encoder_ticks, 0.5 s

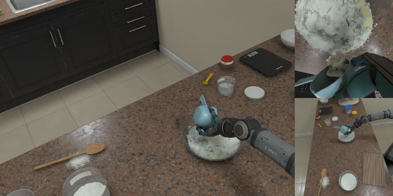R joints 128 60 79 86 144 -25 6, 277 -580 1059, 58 -81 3, 39 25 -89, 73, tips 13 -4 105, 17 84 106, 3 81 105. Torso joints 530. Camera 186 222 1834, 27 -72 -63, -96 -25 -12
3505,2726,2946,3031,3688,1759,2113,73,13,-4,105,17,84,106,3,81,105,530

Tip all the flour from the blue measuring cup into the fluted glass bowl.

3586,2946,3070,3081,3638,1839,2146,58,13,17,107,17,72,108,3,70,105,530
